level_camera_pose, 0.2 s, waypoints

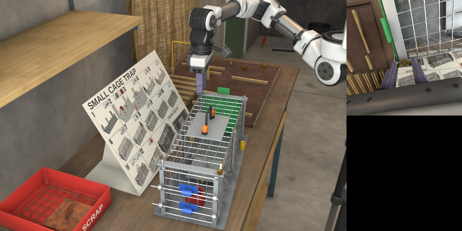R 80 551 1111, 0 100 0, -31 0 -95, 31. Base. Camera 732, -1 51 86, 100 2 0
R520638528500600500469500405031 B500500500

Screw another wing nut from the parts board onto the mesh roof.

R520638528500600500471500404045 B500499500
